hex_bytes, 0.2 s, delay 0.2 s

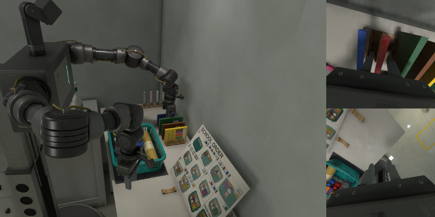R -87 717 684, 0 100 0, -33 0 -94, 36. L 71 884 1384, 0 100 0, 27 0 -96, 36. Base. Camera 1820, 2 51 86, 100 -4 0

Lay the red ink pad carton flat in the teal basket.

800800800800800800ABE7FA80380D800800800AC6800800800
